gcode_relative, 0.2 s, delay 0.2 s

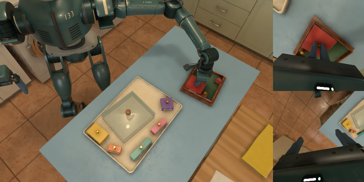R 420 -190 1129, 0 0 -100, 0 100 0, 110. L 390 610 855, 0 0 -100, -91 42 0, 12. Base. Camera 876 150 1737, -50 14 -86, 25 97 1

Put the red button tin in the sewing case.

T2 G91 G1 X0.1 Y0.1 Z-0.5 A0.0 B0.0 C0.0 S0.0
